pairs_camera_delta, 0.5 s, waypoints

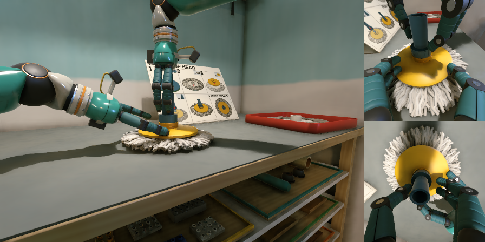R -40 -42 447, 0 99 14, -9 14 -99, 48, tips 0 -34 146, 12 32 147, -12 32 147. L -73 8 430, 77 30 57, 52 22 -82, 95, tips 0 57 146, 12 -55 147, -12 -56 147. Base. Camera 116, 0 -99 -14

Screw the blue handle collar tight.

R: position x=+1 y=-2 z=+7 rotation rx=+0.0 ry=+0.0 rz=+0.1 grip=-1 thumb thumb_x=+0 thumb_y=+0 thumb_z=+0 index index_x=+0 index_y=+0 index_z=+0 middle middle_x=+0 middle_y=+0 middle_z=+0 | L: position x=+0 y=-5 z=+9 rotation rx=-0.3 ry=-0.1 rz=-0.2 grip=-3 thumb thumb_x=+0 thumb_y=-1 thumb_z=+0 index index_x=+0 index_y=+2 index_z=+0 middle middle_x=+0 middle_y=+2 middle_z=+0 | base forward=+0 left=+0 turn_left=+0.0
